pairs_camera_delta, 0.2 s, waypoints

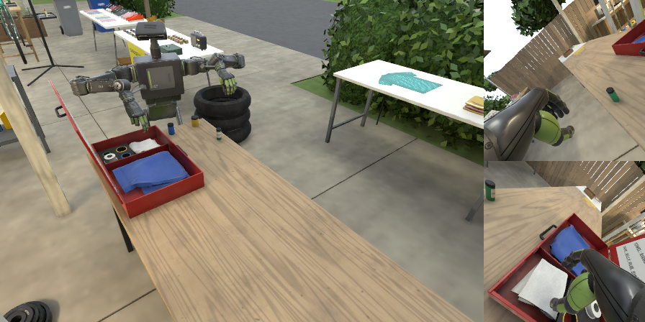R -525 -180 1544, -1 82 57, 66 43 -61, 66, tips 15 6 124, 24 87 125, 6 87 125, -10 40 66, -21 39 59. L -86 -407 1750, 17 94 31, -49 -19 85, 24, tips 15 -27 125, 21 -66 125, 4 -66 125, -12 -67 122, -28 -68 110. Base. Camera 890, 0 -81 -58

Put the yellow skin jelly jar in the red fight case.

R: position x=+31 y=-21 z=+29 rotation rx=+0.5 ry=-1.5 rz=-1.3 grip=+1 thumb thumb_x=+0 thumb_y=+0 thumb_z=+0 index index_x=+0 index_y=+0 index_z=+0 middle middle_x=+0 middle_y=+0 middle_z=+0 ring ring_x=+0 ring_y=+0 ring_z=+0 little little_x=+0 little_y=+0 little_z=+0 | L: position x=+0 y=+0 z=+1 grip=-1 thumb thumb_x=+0 thumb_y=+0 thumb_z=+0 index index_x=+0 index_y=+0 index_z=-1 middle middle_x=+0 middle_y=+0 middle_z=+0 ring ring_x=+0 ring_y=+0 ring_z=+0 little little_x=+0 little_y=+0 little_z=+0 | base forward=+0 left=+0 turn_left=+0.0
